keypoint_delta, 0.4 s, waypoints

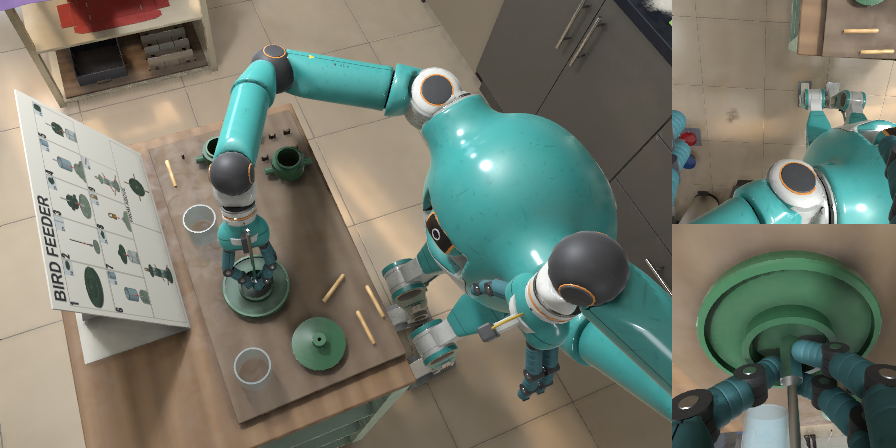R -91 971 390, 12 89 -44, 97 0 26, 2, tips 0 -8 145, 12 13 145, -12 8 146. L 276 704 211, 0 100 0, -37 0 93, 126, tips 0 75 145, 12 -74 147, -12 -74 147. Base. Camera 1019, 6 88 47, 100 -7 0

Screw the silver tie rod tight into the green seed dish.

R542501498427500522415500495t500524486i500482493m500481490 L500500500500501500500501500 B500500500
